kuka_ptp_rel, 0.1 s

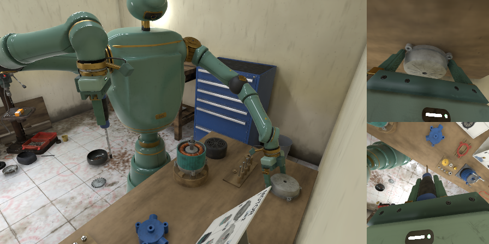R joints 118 63 -96 105 150 -127 28, 425 -332 413, 0 0 -100, 87 -49 0, 29. L joints 67 24 -93 43 82 -51 -132, 636 284 24, 37 3 -93, -9 100 0, 110. Torso joints 408. Base. Camera 971 -456 676, -72 52 -47, 58 82 1

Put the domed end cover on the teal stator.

R: GRIP(18.9)
L: PTP_REL {A1 -0.02, A2 0.00, A3 -0.03, A4 0.01, A5 -0.06, A6 0.00, A7 0.07}
L: GRIP(84.9)
